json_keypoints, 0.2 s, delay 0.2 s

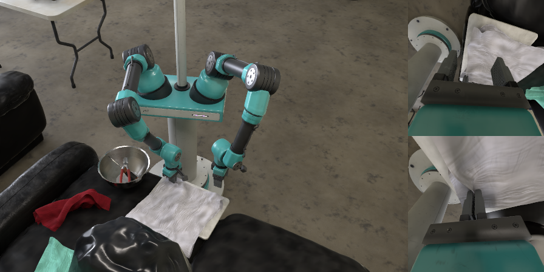R 382 9 529, 2 -1 -100, 86 -50 2, 2. L 472 263 679, 1 0 -100, 96 -29 1, 70. Camera 1647 305 2057, -72 -8 -69, -12 99 1
{"right": {"points": [379.5, 10.5, 649.3, 372.2, 14.3, 529.1, 391.4, 3.1, 529.6]}, "left": {"points": [470.5, 263.6, 798.7, 515.1, 250.1, 679.3, 429.2, 276.1, 678.0]}}

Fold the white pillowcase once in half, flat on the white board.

{"right": {"points": [360.9, 25.6, 677.7, 371.2, 20.1, 557.6, 392.6, 7.7, 562.7]}, "left": {"points": [470.8, 263.6, 798.6, 515.2, 250.1, 679.2, 429.3, 276.1, 678.1]}}
